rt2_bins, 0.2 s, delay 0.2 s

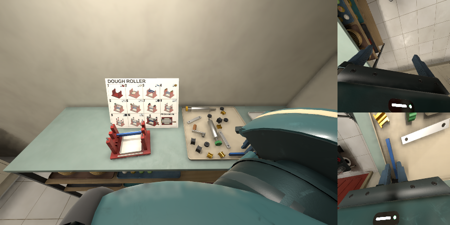R 142 -506 56, 0 0 -100, 87 -49 0, 18. L 275 419 253, 0 0 -100, -50 87 0, 110. Base. Head -31 43. Camera 100 -43 563, 62 -38 -69, -52 -86 0

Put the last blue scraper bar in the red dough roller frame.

0 128 128 120 128 128 128 213 128 128 128 128 128 128 0 128 128 128 128 128
